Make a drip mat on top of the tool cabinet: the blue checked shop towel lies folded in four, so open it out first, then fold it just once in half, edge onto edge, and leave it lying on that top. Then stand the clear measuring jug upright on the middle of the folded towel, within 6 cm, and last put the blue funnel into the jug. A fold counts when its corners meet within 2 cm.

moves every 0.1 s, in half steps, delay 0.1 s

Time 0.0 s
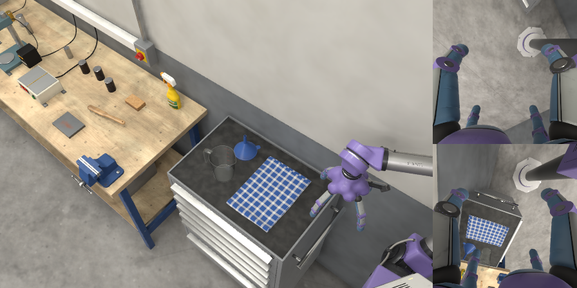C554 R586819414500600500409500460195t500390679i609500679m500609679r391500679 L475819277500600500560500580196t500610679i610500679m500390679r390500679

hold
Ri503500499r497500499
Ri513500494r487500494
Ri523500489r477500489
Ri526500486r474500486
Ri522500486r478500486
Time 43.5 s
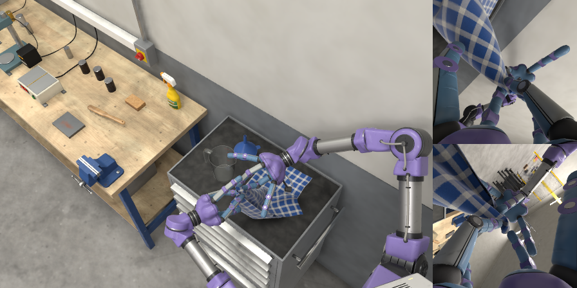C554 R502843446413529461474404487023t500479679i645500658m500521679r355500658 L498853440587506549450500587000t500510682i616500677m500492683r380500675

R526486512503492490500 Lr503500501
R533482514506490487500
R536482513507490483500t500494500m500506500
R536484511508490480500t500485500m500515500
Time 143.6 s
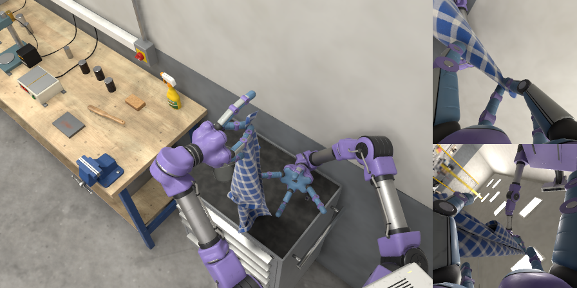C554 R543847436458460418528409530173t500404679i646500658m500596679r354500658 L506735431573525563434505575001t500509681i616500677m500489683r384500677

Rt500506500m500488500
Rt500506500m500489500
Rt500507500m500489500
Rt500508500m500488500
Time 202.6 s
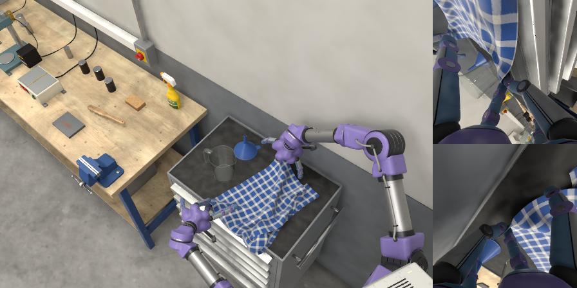C554 R548897511487596524428508431000t500492681i615500677m499509683r385500677 L463902459534545583505587450000t500509681i630500671m500494682r375500673

R493500492 L485504484i499500500r505500502
R493500492 L485506484i495500503r504500502
R494502493 L489510486i493500504r504500501
R494500493 L493514490
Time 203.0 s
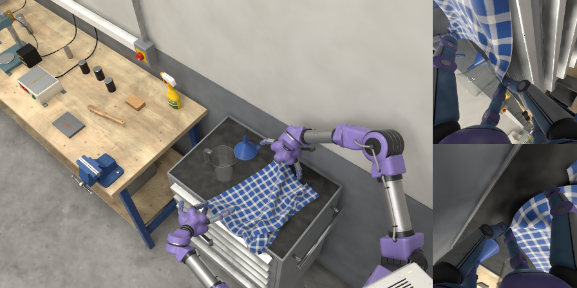C554 R547897509487596524428508431000t500492681i615500677m499509683r385500677 L460903456534545583505587450000t500509681i627500671m500494682r382500676

R494500493 L496518494
R494500493 L495520496i497500501
R495500496
L498504499i497500501
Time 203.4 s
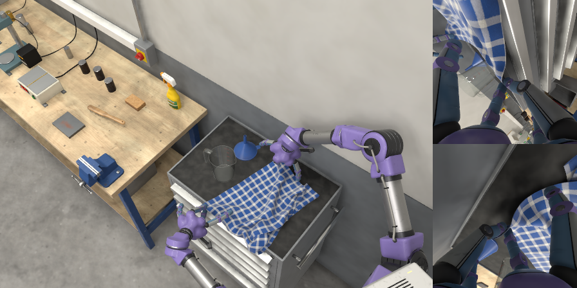C554 R546897508487596524428508431000t500492681i615500677m499509683r385500677 L459906454534545583505587450000t500509681i622500675m500494682r385500677

Li497500501
Li496500501
hold
hold
L503504503i501500500r499500500
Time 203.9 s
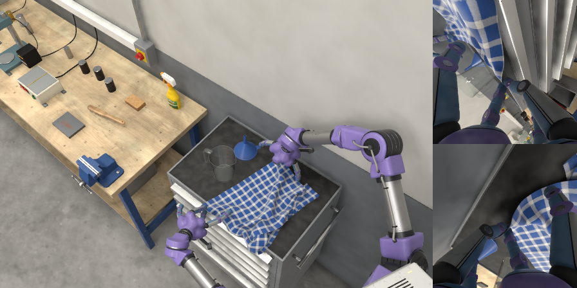C554 R545897508487596524428508431000t500492681i615500677m499509683r385500677 L458907454534545583505587450000t500509681i615500677m500494682r385500677

L507510508t500489492i509500496m500516491r491500496
L508514512t500501496i520500489m500495499r480500489
L507514514t500510498i523500486m500487497r477500486
L508512517t500510498i519500487m500481499r481500487
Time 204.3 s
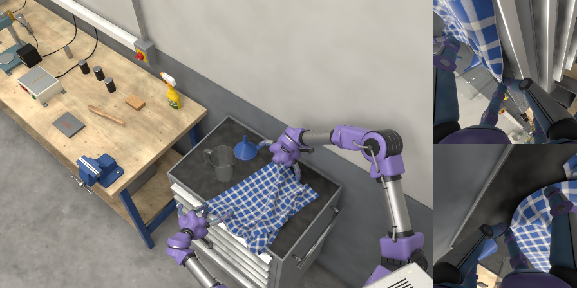C554 R545897508487596524428508431000t500492681i615500677m499509683r385500677 L459909456534545583505587450000t500511679i628500671m500493681r372500671

L511508518t500510500i513500490m500485497r486500489
L508504512t500503500i508500494m500494499
hold
hold
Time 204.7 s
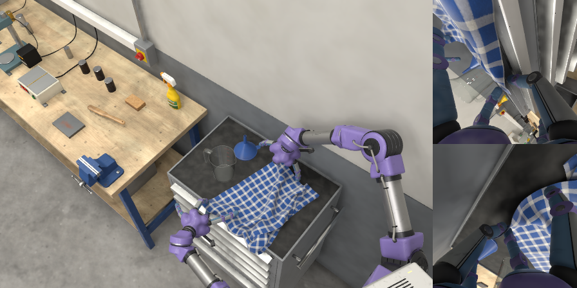C554 R545897508487596524428508431000t500492681i615500677m499509683r385500677 L461911459534545583505587450023t500521679i645500658m500478678r355500658

hold
L499488502
L498476504m500501501
L498468504
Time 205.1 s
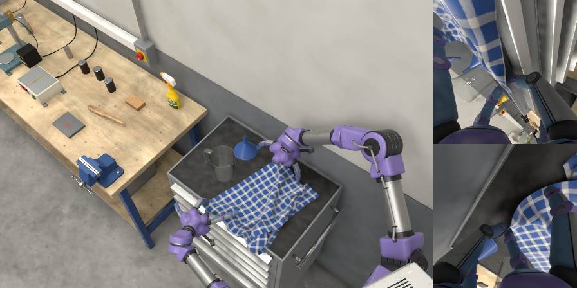C554 R545897508487596524428508431000t500492681i615500677m499509683r385500677 L461909459534545583505587451021t500520679i646500658m500479678r355500657

L497468501
L497478501
hold
hold
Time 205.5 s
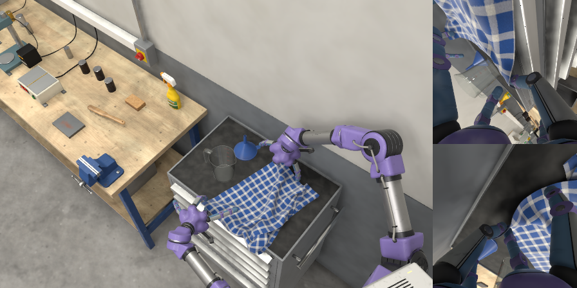C554 R545897508487596524428508431000t500492681i615500677m499509683r385500677 L460903459533545583505587450020t500520679i646500658m500480679r355500657

Lt500495500m500506500
hold
Lt500495500m500506499
Lt500495500m500507499
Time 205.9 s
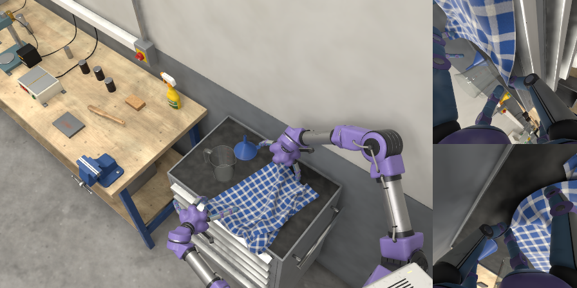C554 R545897508487596524428508431000t500492681i615500677m499509683r385500677 L460904459534545583505587450012t500516679i646500658m500485680r355500657

Lt500495500m500506500
Lt500495500m500505500
Lt500495500m500506500
Lt500495500m500507501
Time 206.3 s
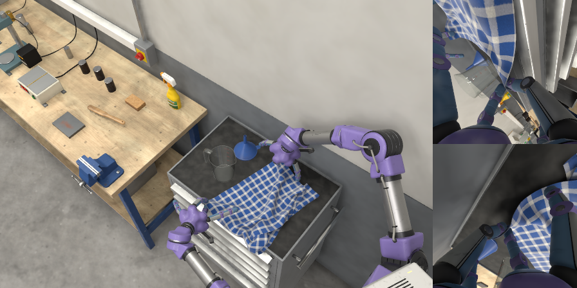C554 R545897508487596524428508431000t500492681i615500677m499509683r385500677 L460904459534545583505587450001t500510679i646500658m500490680r355500657

Lt500494499m500508500
Lt500492500
Lt500492498m500509496
Lt500488493i497500502m500519491r503500503
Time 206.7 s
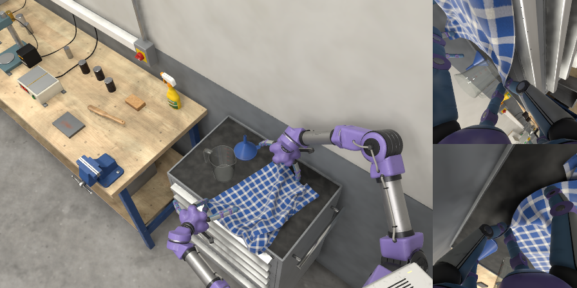C554 R545897508487596524428508431000t500492681i615500677m499509683r385500677 L460904459534545583505587450000t500508682i646500658m500490684r355500657

Lt500484489i493500506m501527485r506500505
Lt500483488i492500506m501528484r508500506
Li492500506r508500506
Lt500480488i492500506r508500506
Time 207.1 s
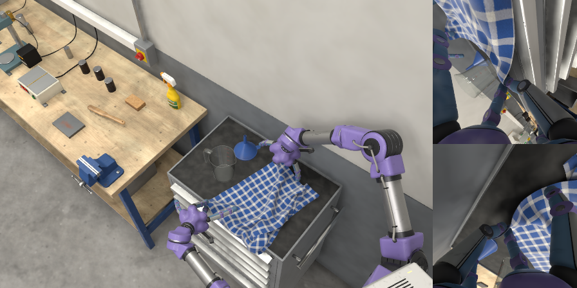C554 R545897508487596524428508431000t500492681i615500677m499509683r385500677 L460904459534545583505587450000t500512682i639500664m499495681r361500663

Li492500505r508500505
L500500500i492500505r508500505
Li492500505m501521488r508500505
Li492500505r507500504
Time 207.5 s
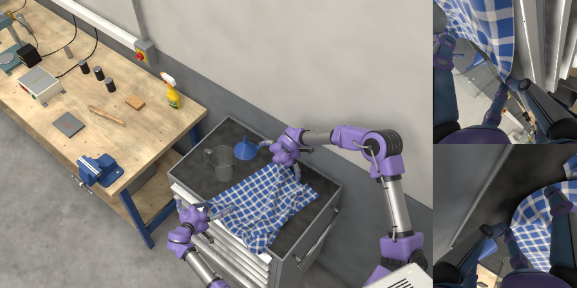C554 R545897508487596524428508431000t500492681i615500677m499509683r385500677 L460904459534545583505587450000t500513683i629500670m498498680r370500669

Li491500505r507500504
Li492500504r507500504
Li494500503
Li495500502r505500503
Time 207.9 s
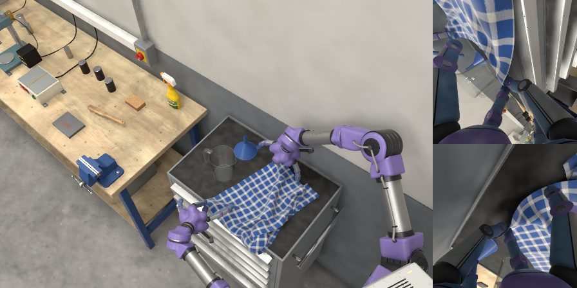C554 R545897508487596524428508431000t500492681i615500677m499509683r385500677 L460903459533546582505587450000t500511682i619500675m493498680r379500674

Lt500481489r505500503
hold
hold
hold
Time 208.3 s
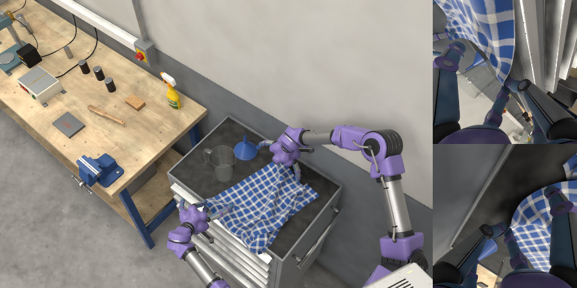C554 R545897508487596524428508431000t500492681i615500677m499509683r385500677 L460904459534545583505587450000t500510681i615500677m492498680r384500677

hold
hold
hold
hold
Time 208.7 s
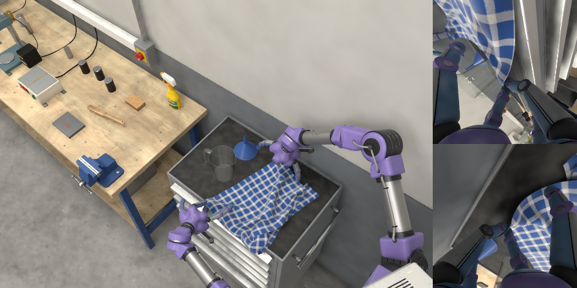C554 R545897508487596524428508431000t500492681i615500677m499509683r385500677 L460904459534545583505587450000t500510681i615500677m492498680r384500677

hold
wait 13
R502480496500498500500 L501480492504506502500
R505460494502496501500 L503458484509514504500
R506446492504496502500 L503444479512518508500
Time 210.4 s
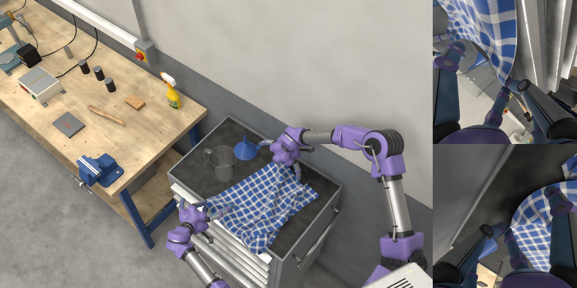C554 R545894507487596524428508431000t500492681i615500677m499509683r385500677 L461901458536544582503588452000t500510681i615500677m492498680r384500677

R507444490504496502500 L505440478514520508500
R509440491502496501500 L508438477516520509500
R512440488503496499500 L511436476517520510500
R512438488503496499500 L513434475519522511500
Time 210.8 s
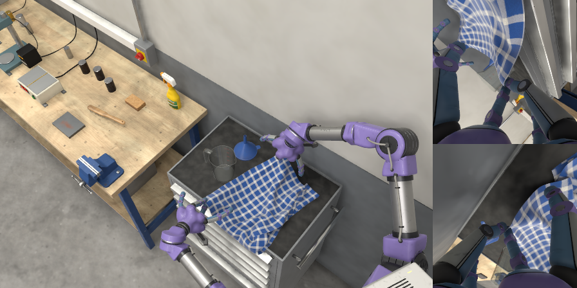C554 R547881505485595526430509429000t500492681i615500677m499509683r385500677 L462888453544538581491592461000t500510681i615500677m492498680r384500677

R515436487503498499500 L516432474520524514500
R517434486503498499500 L520432474521522516500
R519436482503500497500 L525432474521522516500
R518438484503500497500 L524434476521522516500
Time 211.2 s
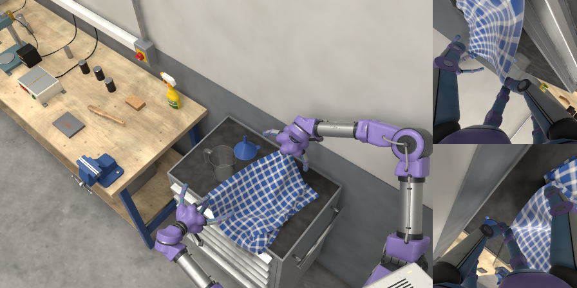C554 R551868502485595528432511427000t500492681i615500677m499509683r385500677 L466874448552532579476594477000t500510681i615500677m492498680r384500677

R518438484503500499500 L522434475521520516500
R520436485503500499500 L522434475521520516500
R521436483504502500500 L525432474523520517500
R519434482504502500500 L525430474522518519500
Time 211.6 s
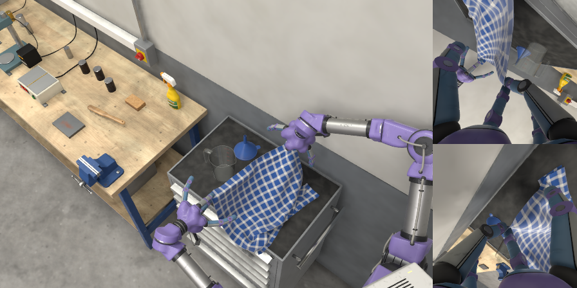C554 R555854499486594531432514428000t500492681i615500677m499509683r385500677 L472859442560528575462592496000t500510681i615500677m492498680r384500677

R521434483504502500500 L527430475522518519500
R523432484504502500500 L527428475522518519500
R522432481504502500500 L527426475521518521500
R522430481504502500500 L529424474523516521500
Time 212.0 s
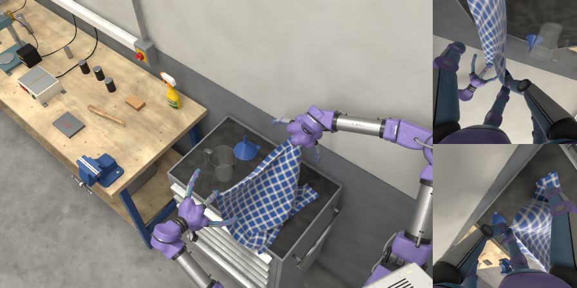C554 R559840495486593535431516430000t500492681i615500677m499509683r385500677 L477844437565525572450585516000t500510681i615500677m492498680r384500677

R523428482506504501500 L529422474523516521500
R523426482506504501500 L529422474521516521500
R524424480505502502500 L529418474521518521500
R526424481505502504500 L532418473524516520500
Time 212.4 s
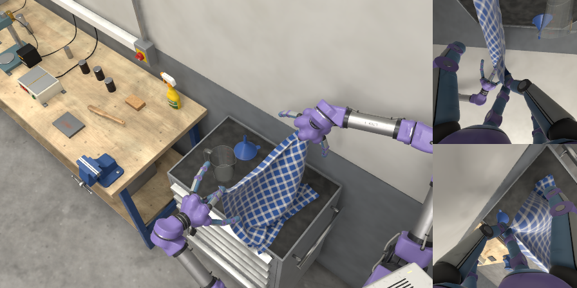C554 R564824492486591540429519432000t500492681i615500677m499509683r385500677 L484828431569524568440572535000t500510681i615500677m492498680r384500677

R526424481506502505500 L532416473524514520500
R526422481506502505500 L532418473521514521500
R524422480506502507500 L532416473520514520500
R524424480507502510500 L532418473519514517500
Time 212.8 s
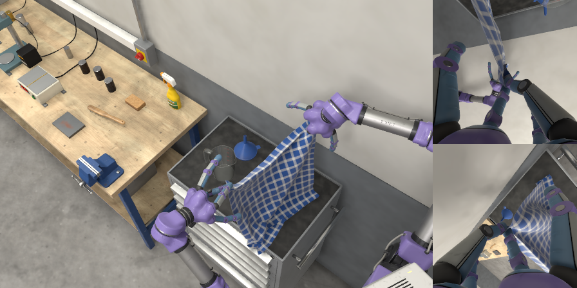C554 R569808488482588544427519434000t500492681i615500677m499509683r385500677 L491810425572525565434555552000t500510681i615500677m492498680r384500677

R526424481507502510500 L532416473519512517500
R526422481507500510500 L532416473519512517500
R526422481507500510500 L532416473517512516500
R526424481508500512500 L532416473515510516500
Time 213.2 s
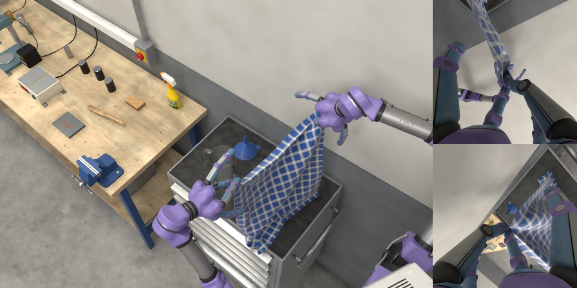C554 R575791484476584549426517435000t500492681i615500677m499509683r385500677 L498792419574526562433538564000t500510681i615500677m492498680r384500677

R527424479509500515500 L532416473515508516500
R527422479509500515500 L531416475515508516500
R527422479509498513500 L531416475513508515500
R525424478509498513500 L530416472512506512500
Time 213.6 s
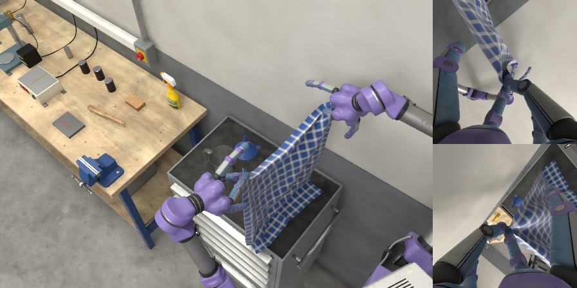C554 R580774479468578554424513436000t500492681i615500677m499509683r385500677 L504774413575528560434523571000t500510681i615500677m492498680r384500677

R527424479509498515500 L530416472512506512500
R527424479510498518500 L532416473511504514500
R527424479510498516500 L531416475511504514500
R526428481511498514500 L529420474512502512500
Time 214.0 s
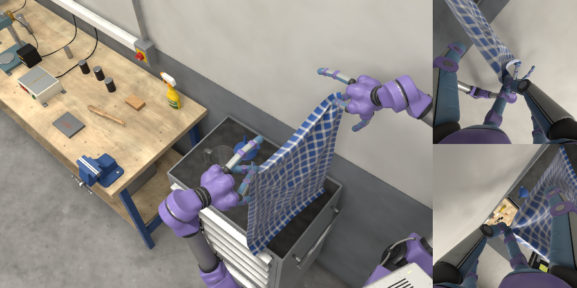C554 R585758475459570559424509436000t500492681i615500677m499509683r385500677 L511757408574531559435511575000t500510681i615500677m492498680r384500677

R523434482511498514500 L527426475510502511500
R517448486509498513500 L522442481507500508500
R513462491507498510500 L517458488506500507500
R506480496 L507478494
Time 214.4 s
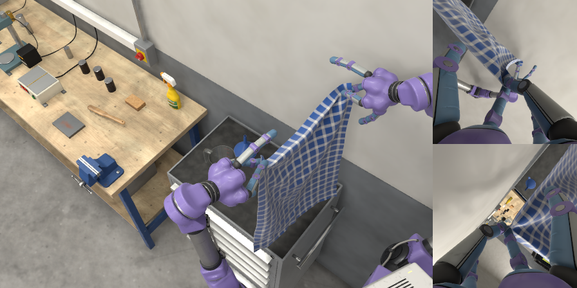C554 R590745472452561563424507435000t500492681i615500677m499509683r385500677 L516743403572533560436501576000t500510681i615500677m492498680r384500677

hold
R500500500
hold
hold
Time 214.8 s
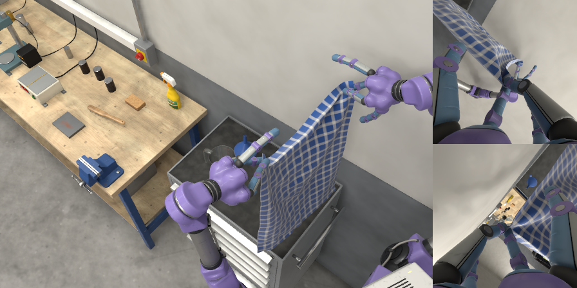C554 R590743471451561563424507435000t500492681i615500677m499509683r385500677 L517741403572534561436500576000t500510681i615500677m492498680r384500677

hold
hold
hold
hold
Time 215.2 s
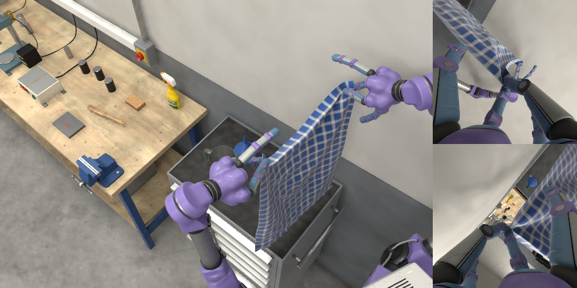C554 R590743471451561563424507435000t500492681i615500677m499509683r385500677 L517741403572534561436500576000t500510681i615500677m492498680r384500677

hold
hold
hold
hold
